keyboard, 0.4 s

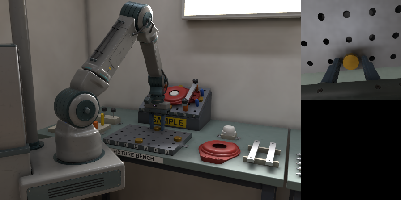R 31 420 1321, 0 100 0, -90 0 43, 45. Base. Camera 455, 0 22 98, 100 0 0

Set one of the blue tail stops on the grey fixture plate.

> r5
